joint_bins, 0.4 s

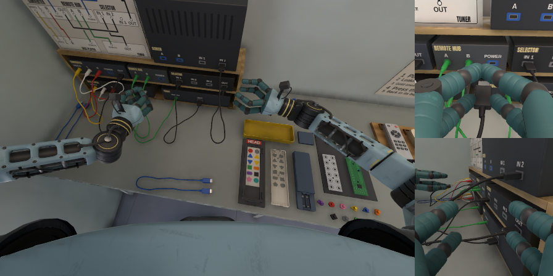R joints 30 53 -52 91 -12 39 156, 534 -114 993, 41 91 3, 91 -41 0, 49, tips 19 -33 131, 19 33 131, -19 33 131, -19 -33 131. L joints 62 71 -102 126 -40 -54 -155, 531 227 985, 98 -14 -15, -14 -99 0, 0, tips 19 2 129, 19 -7 130, -19 -16 131, -19 14 130. Torso joints 731. Base. Head 0 60. Camera 119 0 1414, 49 0 -87, 0 -100 0

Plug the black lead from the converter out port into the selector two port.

128 128 128 128 128 128 128 113 128 128 128 128 128 128 128 128 128 128 128 128 130 94 133 123 154 108 104 0 128 128 128 128 128 128 128 128 128 128 128 128 128 128 128 128 128 128
